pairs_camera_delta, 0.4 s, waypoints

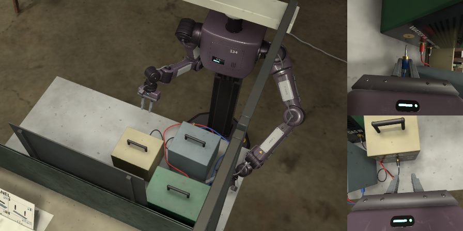R -144 -37 2162, -18 81 56, -90 -36 23, 34. L 187 352 2121, -79 40 47, -61 -62 -49, 16. Base. Camera 2046, 0 -53 -85

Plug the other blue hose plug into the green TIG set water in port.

R: position x=-14 y=-2 z=-5 rotation rx=+0.1 ry=-0.1 rz=+0.2 | L: position x=-5 y=+2 z=-3 rotation rx=+0.0 ry=-0.1 rz=-0.5 grip=-16 | base forward=+0 left=+0 turn_left=+0.0
